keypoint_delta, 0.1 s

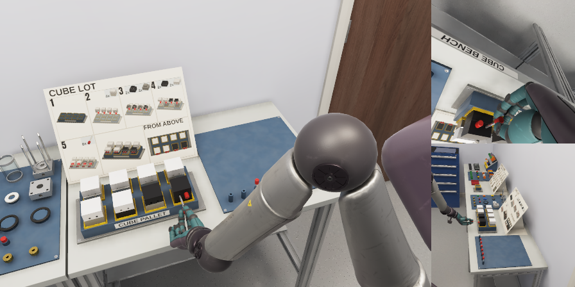R -94 722 563, -31 2 95, -26 96 -10, 1, tips 15 38 124, 24 57 126, 6 52 125, -10 43 56, -22 42 51. Base. Camera 1602, -1 65 76, 100 2 0

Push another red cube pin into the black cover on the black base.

R498500507498504499500495500t499508497i498493497m500498499r500499501l501500501
